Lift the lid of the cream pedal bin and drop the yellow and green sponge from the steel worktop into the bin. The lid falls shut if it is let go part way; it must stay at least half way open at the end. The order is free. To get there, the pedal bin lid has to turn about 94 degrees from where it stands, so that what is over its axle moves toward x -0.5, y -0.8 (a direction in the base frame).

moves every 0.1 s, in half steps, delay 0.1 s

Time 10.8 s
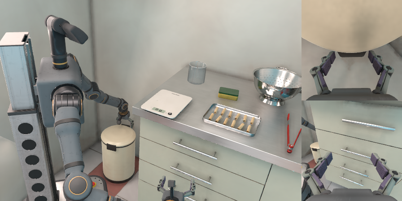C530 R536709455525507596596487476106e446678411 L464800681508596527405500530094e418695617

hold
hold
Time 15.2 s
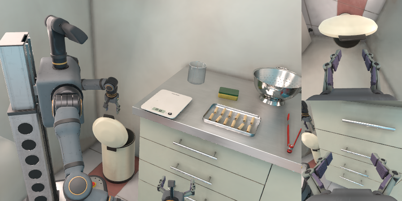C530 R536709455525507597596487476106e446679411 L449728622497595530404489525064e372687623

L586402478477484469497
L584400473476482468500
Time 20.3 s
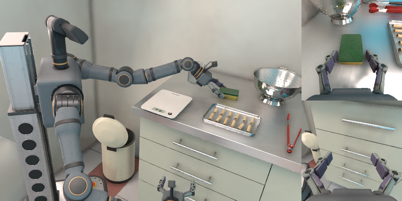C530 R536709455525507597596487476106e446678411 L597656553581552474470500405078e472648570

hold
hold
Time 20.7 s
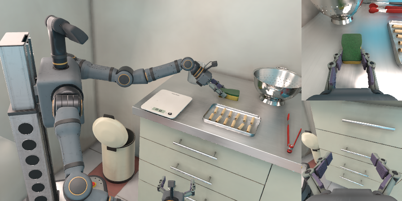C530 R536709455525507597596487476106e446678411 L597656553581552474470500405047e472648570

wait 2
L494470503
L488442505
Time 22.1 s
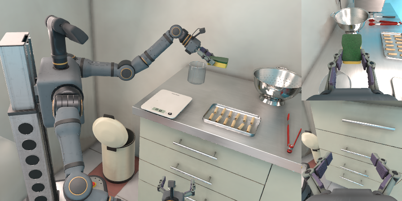C530 R536709455525507597596487476106e446678411 L580620576582551473467503406047e472644582

L473476533
hold
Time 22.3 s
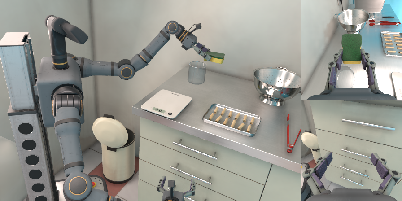C530 R536709455525507597596487476106e446678411 L576617580582550472466503406047e471644585

hold
hold
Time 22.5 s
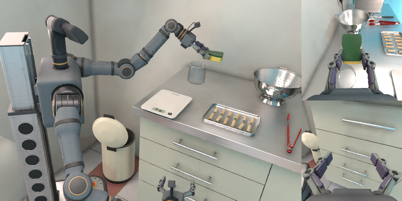C530 R536709455525507597596487476106e446678411 L576616581582551472466504406047e471644587

hold
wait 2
L475488523
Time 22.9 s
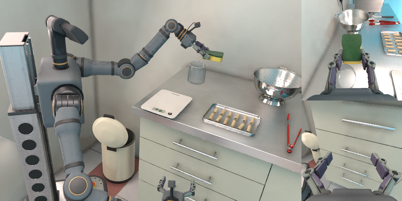C530 R536709455525507597596487476106e446678411 L576617581582551472466504406047e471644587

L450480546503502500500
L424472574504502499500
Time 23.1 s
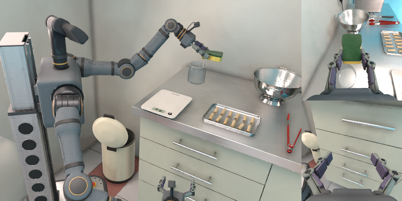C530 R537709454525507597596487476106e446678411 L574616583582551472466504406047e471644587

L409474587507504499500
L402484591508504500500
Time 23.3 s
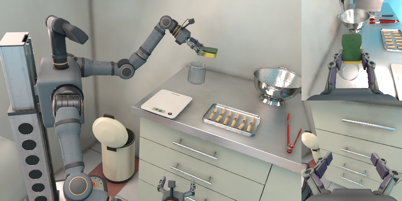C530 R536709455525507597596487476106e446678411 L567613589582551473465506406047e470646591

L398496590510504502500
L395512587511502503500
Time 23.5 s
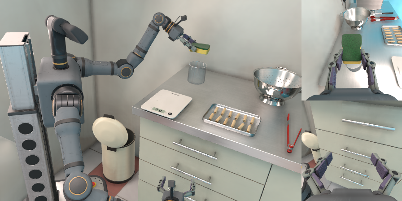C530 R536709455525507597596487476106e446678411 L558612597582551473464508407047e468648597

L394526585514500506500
L397542580514498509500
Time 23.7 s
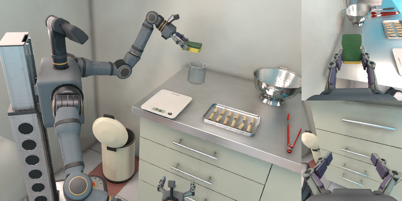C530 R536709455525507597596487476106e446678411 L549613605581552475464511408047e465652604

L398556575515498513500
L403570569515496516500
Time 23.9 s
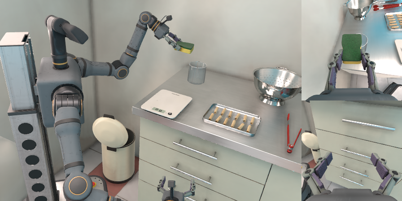C530 R536709455525507597596487476106e446678411 L540617612580555478464515408047e460656611

L407582564515496519500
L413592556515494522500
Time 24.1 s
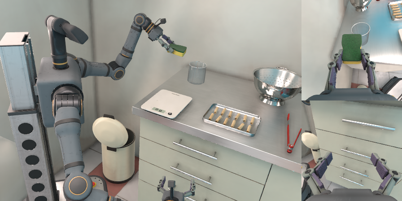C530 R536709455525507597596487476106e446678411 L532623618578560482465518408047e454661618

L417600552515494525500
L422608545513494526500
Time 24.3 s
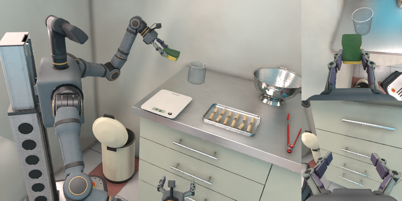C530 R536709455525507597596487476106e446679411 L524632622574565486466520408047e446665624

L426612541513494526500
L432616536512494527500
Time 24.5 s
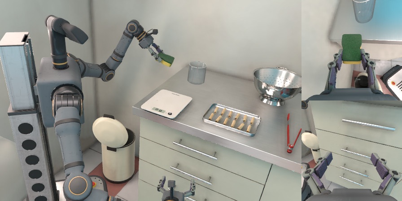C530 R536709455525507597596487476106e446679411 L517641626570571490466521408047e437669629

L435618533513492529500
L438620530513492529500
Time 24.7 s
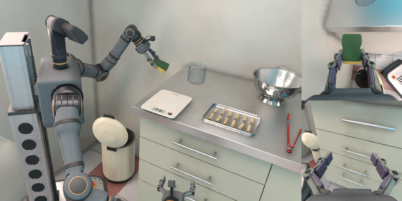C530 R536709455525507597596487476106e446679411 L512652629564577495466522408047e428672633

L440622526512494527500
L441622525510494526500
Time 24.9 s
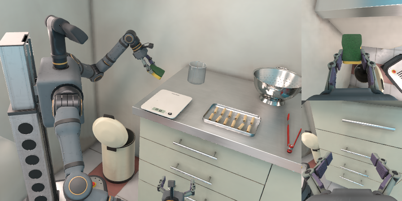C530 R536709455525507597596487476106e446679411 L507663632557582500467523408047e419674636

L443622523509496527500
L444622522509496524500
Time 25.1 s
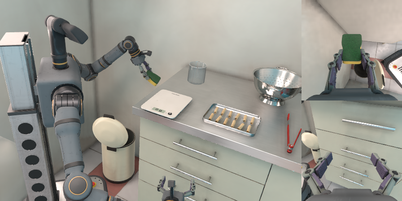C530 R536709455525507597596487476106e446679411 L502674634551586504467524409047e410674638

L444622522509496524500
L443622520509496522500
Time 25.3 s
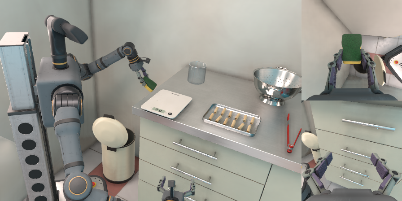C530 R536709455525507597596487476106e446679411 L497685636544590507466523409047e403674639

L443620521508498520500
L444620522506500519500
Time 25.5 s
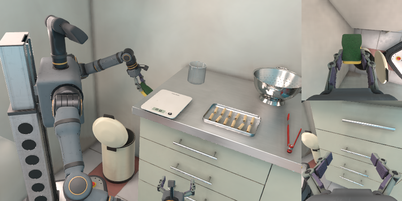C530 R536709455525507597596487476106e446679411 L492697638538592510466524409047e397674640

L444620522508500517500
L443618523506500516500
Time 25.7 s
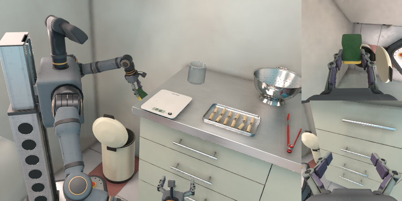C530 R536709455525507597596487476106e446679411 L487708640532594512464524410047e391673640

L440618523508500514500
L438616527507502513500
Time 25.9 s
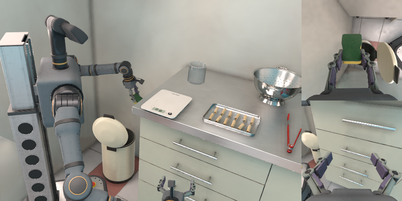C530 R536709455525507597596487476106e446679411 L482719642528595514463524410047e387674639

L438616527505502512500
L437614529505502509500
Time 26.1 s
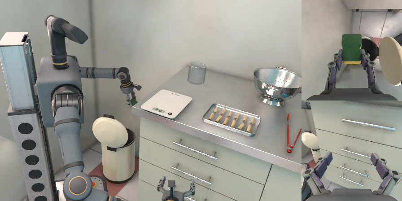C530 R536709455525507597596487476106e446679411 L477729644524596516462525411047e383674638

L437612529504500507500
L434612529504500504500
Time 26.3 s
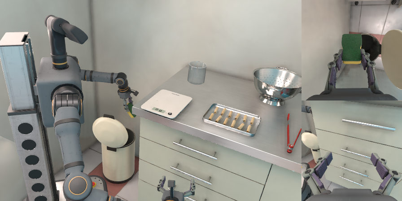C530 R536709455525507597596487476106e446679411 L472740647521596517460525412047e379676636

L434612529503500503500
L432612527503500503500
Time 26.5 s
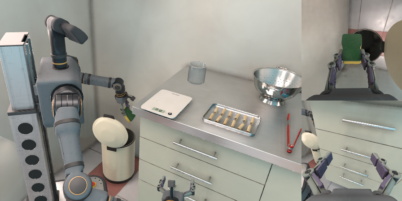C530 R536709455525507597596487476106e446679411 L466750649520596518460525412047e376677634

L434612526
L436612522501498501500
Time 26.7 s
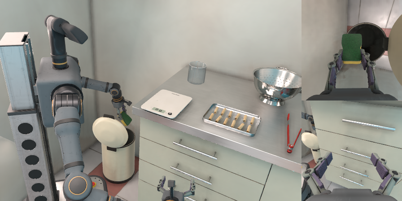C530 R536709455525507597596487476106e446679411 L460761652519596519460525412047e373680631

L443612518501496499500
L459606511
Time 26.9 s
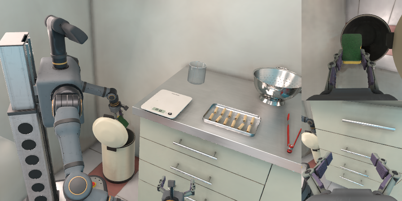C530 R536709455525507597596487476106e446679411 L454771654519596519460525412047e371684627

L474600505
L490588501
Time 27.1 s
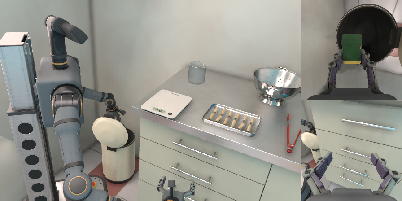C530 R536709455525507596596487476106e446679411 L451781655519596519461526411047e371688622

L497574497
L501546499
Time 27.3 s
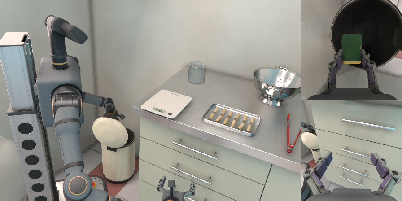C530 R536709455525507596596487476106e446679411 L450789655519596519461526411047e373694617

hold
hold
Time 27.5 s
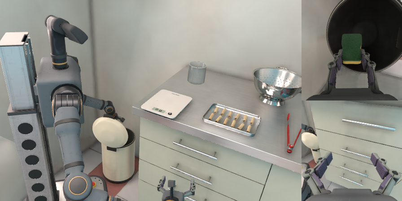C530 R536709455525507596596487476106e446679411 L450793655519596520461526411047e376697613

hold
hold
L500498500
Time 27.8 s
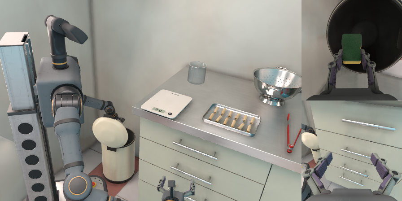C530 R536709455525507597596487476106e446679411 L450793655519596520461526411047e376697613

hold
L503498500
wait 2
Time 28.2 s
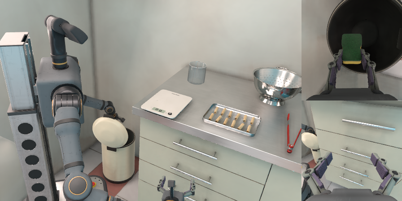C530 R536709455525507597596487476106e446679411 L450793655519596520461526411047e376697613

hold
L497498500500500500537
hold
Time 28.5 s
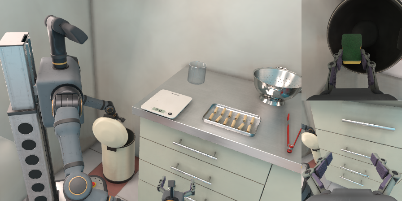C530 R536709455525507597596487476106e446679411 L450793655519596520461526411047e376697613

hold
hold
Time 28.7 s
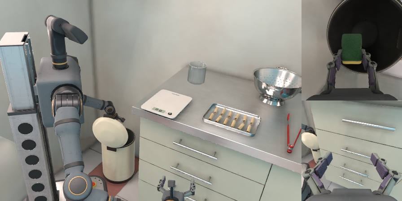C530 R536709455525507597596487476106e446679411 L450793655519596520461526411055e376697613

hold
hold
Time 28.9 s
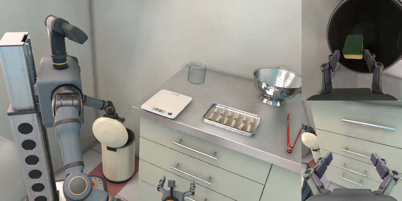C530 R536709455525507597596487476106e446679411 L450793655519596520461526411077e376697613

hold
hold
